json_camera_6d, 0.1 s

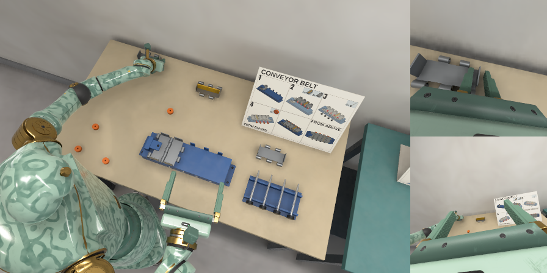R -20 112 694, 22 -87 43, 97 21 -7, 110. L -230 -391 1449, 26 -42 87, 94 31 -13, 24. Base. Camera 1219, 0 -38 -93
{"right": {"position": [-0.020, 0.112, 0.694], "rotation": [0.033, -0.436, -0.899, 0.975, 0.213, -0.067], "gripper": 0.110}, "left": {"position": [-0.230, -0.391, 1.449], "rotation": [0.220, -0.854, -0.472, 0.941, 0.313, -0.128], "gripper": 0.024}, "base": [0.000, 0.000, 0.000]}

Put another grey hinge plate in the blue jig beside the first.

{"right": {"position": [-0.020, 0.113, 0.694], "rotation": [0.033, -0.436, -0.899, 0.975, 0.213, -0.067], "gripper": 0.110}, "left": {"position": [-0.230, -0.390, 1.449], "rotation": [0.220, -0.854, -0.472, 0.941, 0.313, -0.128], "gripper": 0.000}, "base": [0.000, 0.000, 0.000]}
